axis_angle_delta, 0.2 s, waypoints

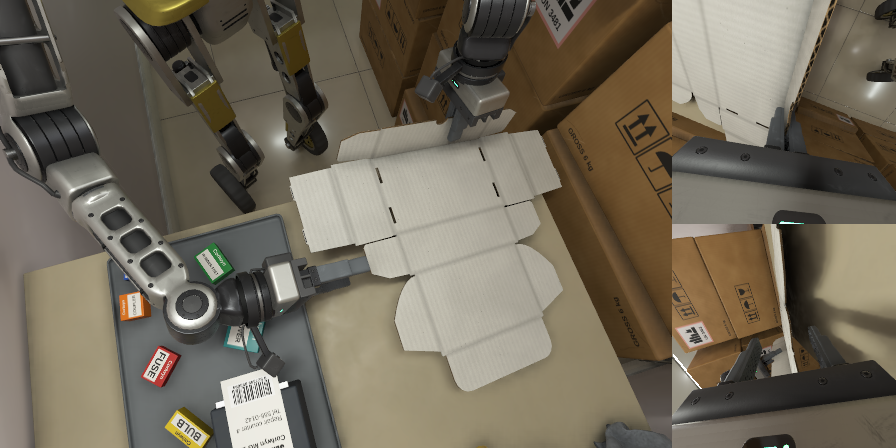R 563 -180 109, 40 85 -33, -11 -31 -94, 66. L 503 109 82, 19 -11 -98, -91 35 -22, 3. Base. Camera 607 -250 642, -20 19 -96, 67 74 1

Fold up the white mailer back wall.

right position: 1.5 3.3 -0.9; rotation: -0.71 -0.44 0.54 3.7; gripper: 6.2
left position: 0.0 0.0 -0.1; rotation: -0.71 0.69 -0.14 0.1; gripper: 0.0
base: 0.0 0.0 0.0
